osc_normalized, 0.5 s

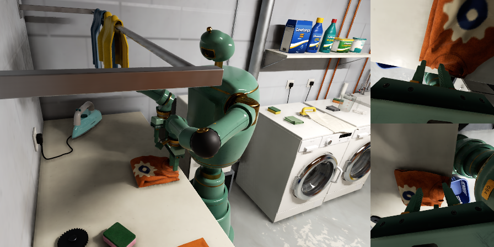R 304 -21 1022, 7 9 -99, -98 -19 -9, 49. L 295 123 965, 0 0 -100, 1 -100 0, 31. Base. Camera 686 967 1638, -41 -80 -44, -91 41 9

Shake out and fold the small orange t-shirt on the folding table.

[0.000, 0.000, 0.000, 0.000, 0.000, 0.000, 0.10, 0.167, -0.008, 0.228, -0.003, -0.001, 0.001, -0.55, 0.000, 0.000, 0.000]
